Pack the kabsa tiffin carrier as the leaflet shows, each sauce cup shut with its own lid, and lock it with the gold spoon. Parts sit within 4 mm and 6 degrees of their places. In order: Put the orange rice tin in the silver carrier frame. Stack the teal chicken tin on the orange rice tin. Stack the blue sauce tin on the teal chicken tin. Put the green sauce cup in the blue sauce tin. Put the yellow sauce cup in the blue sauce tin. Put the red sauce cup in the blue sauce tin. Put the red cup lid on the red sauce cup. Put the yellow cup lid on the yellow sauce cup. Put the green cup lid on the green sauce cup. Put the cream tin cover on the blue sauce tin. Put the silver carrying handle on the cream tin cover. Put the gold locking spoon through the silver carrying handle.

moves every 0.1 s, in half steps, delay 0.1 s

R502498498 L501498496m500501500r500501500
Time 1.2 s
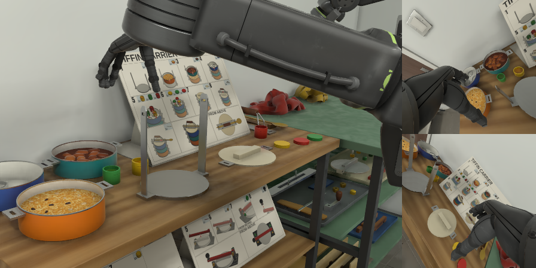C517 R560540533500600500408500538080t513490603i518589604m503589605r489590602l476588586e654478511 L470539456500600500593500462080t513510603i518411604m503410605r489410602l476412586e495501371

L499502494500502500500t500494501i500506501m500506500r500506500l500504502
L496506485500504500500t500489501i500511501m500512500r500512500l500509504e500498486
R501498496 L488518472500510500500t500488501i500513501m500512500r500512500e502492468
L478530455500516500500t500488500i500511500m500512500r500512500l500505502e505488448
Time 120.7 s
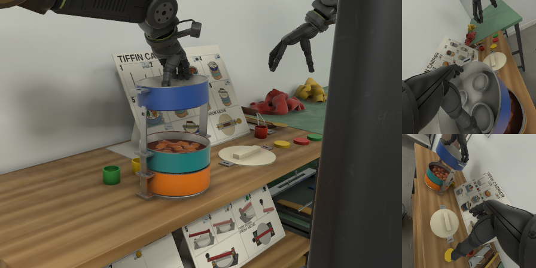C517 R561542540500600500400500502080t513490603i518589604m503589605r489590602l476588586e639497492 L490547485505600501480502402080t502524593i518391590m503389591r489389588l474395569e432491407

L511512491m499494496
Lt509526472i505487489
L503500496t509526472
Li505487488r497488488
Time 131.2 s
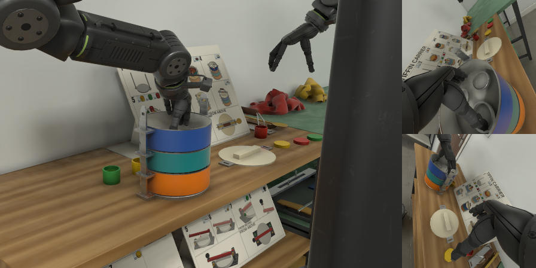C517 R561542540500600500400500502080t513490603i518589604m503589605r489590602l476588586e639497492 L491568483493600504480503402080t513515601i518407602m504406603r489405600l476408583e440504405

L493440507493508489500
L484442512495510491500
L477450519495514493500
L468458524497520495500i500499500
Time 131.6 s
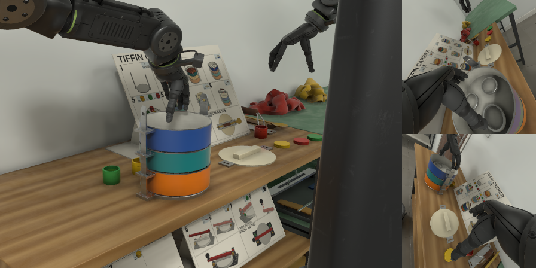C517 R561542540500600500400500502080t513490603i518589604m503589605r489590602l476588586e639497492 L489558485499600501475501403080t513514601i518408602m504407603r489406600l476408583e435497407

L462464529498526498500
L455468532500528500500
L453472532500528500500
L452480526500528500500
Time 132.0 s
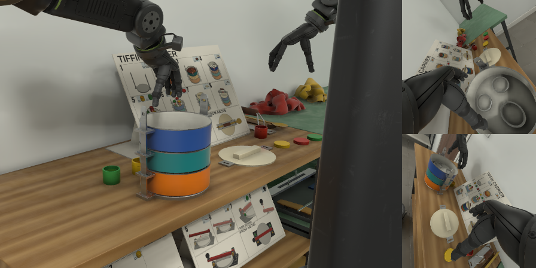C517 R561542540500600500400500502080t513490603i518589604m503589605r489590602l476588586e639497492 L484553489500600500463500407080t513514601i518407602m504407603r489406600l476408583e432489409

L453488518500530500500
L452496507500532500500
L452504499500536500500
L449512489500538500500
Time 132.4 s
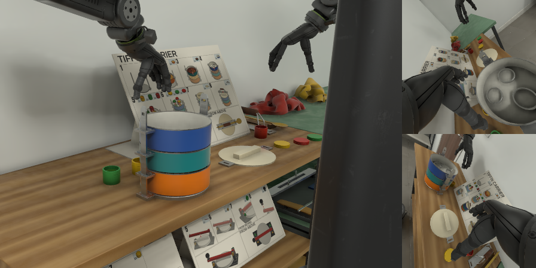C517 R561542540500600500400500502080t513490603i518589604m503589605r489590602l476588586e639497492 L475551493500600500445499416080t513514601i518407602m504407603r489406600l476408583e430484411

L448518483500538500500
L448518481502538500500e496488499
L452518481502536500500
L458516484502534500500
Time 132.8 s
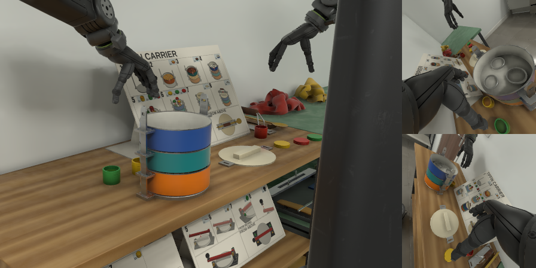C517 R561542540500600500400500502080t513490603i518589604m503589605r489590602l476588586e639497492 L466554491500600500428500430080t513514601i518407602m504407603r489406600l476408583e429481410

L465512489500528500500
L475508490500522500500
L485504494500514500500
hold
